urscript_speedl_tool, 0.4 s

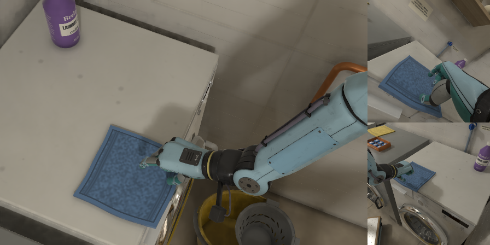R 30 854 380, -36 92 14, -87 -39 31, 35, tips 15 14 124, 15 85 126, 6 44 75, -10 41 66, -21 39 60. Camera 1754, 9 85 51, 100 -10 0

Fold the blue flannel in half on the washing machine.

speedl(in_tool([-0.024, -0.099, -0.015, -0.68, 0.00, 0.02]), a=5)
rq_move(188)
set_thumb([0.000, 0.000, 0.000])
set_index([0.000, -0.017, 0.000])
set_middle([0.000, 0.000, 0.000])
set_ring([0.000, 0.000, 0.000])
set_little([0.000, 0.000, 0.000])
